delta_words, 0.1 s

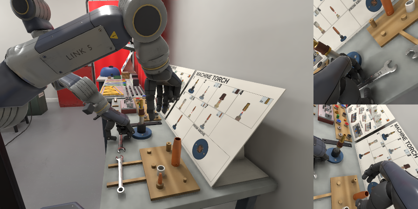R 6 145 378, -1 100 0, 42 0 91, 47, tips 15 16 125, 24 78 126, 6 78 126, -10 40 66, -22 39 59. L -135 329 517, 0 100 0, -97 0 -23, 14, tips 17 -27 106, 17 -67 108, 6 -43 74, -10 -40 66, -22 -39 60. Base. Camera 328, 1 32 95, 100 -4 0

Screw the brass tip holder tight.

R open 1t500500500i500500500m500500500r500500500l500500500 L down 2 away 1 open 1t500500500i499500500m500500500r500500500l500500500 B500500500
